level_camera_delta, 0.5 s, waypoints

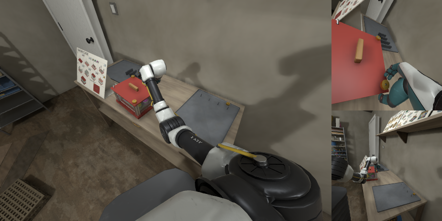R -76 476 617, 1 100 0, -28 0 96, 49, tips 15 15 125, 24 80 125, 6 78 125, -10 41 61, -21 40 56. Base. Camera 637, 1 76 65, 100 -1 0

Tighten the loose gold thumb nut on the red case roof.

R496501509500485501502t500499500i500499500m500501500r500500504l500500503 B500500500
